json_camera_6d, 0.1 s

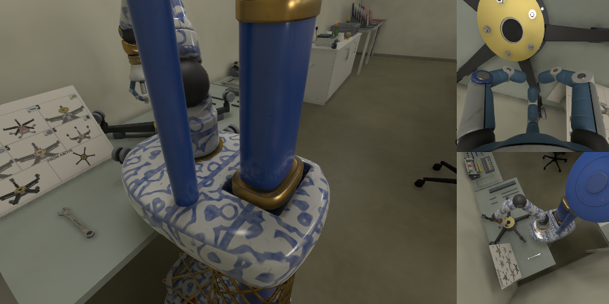R -327 -206 917, 3 82 57, -69 43 -58, 22, tips 0 -20 132, 16 9 132, -16 9 131. Base. Camera 1296, -3 -83 -56
{"arm": {"position": [-0.327, -0.206, 0.917], "rotation": [0.724, 0.372, -0.582, -0.690, 0.427, -0.585], "gripper": 0.022, "thumb": [0.000, -0.020, 0.132], "index": [0.016, 0.009, 0.132], "middle": [-0.016, 0.009, 0.131]}, "base": [0.000, 0.000, 0.000]}

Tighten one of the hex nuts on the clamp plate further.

{"arm": {"position": [-0.314, -0.188, 0.929], "rotation": [0.699, 0.386, -0.602, -0.714, 0.414, -0.564], "gripper": 0.025, "thumb": [0.000, -0.021, 0.132], "index": [0.018, 0.010, 0.132], "middle": [-0.018, 0.010, 0.132]}, "base": [0.000, 0.000, 0.000]}
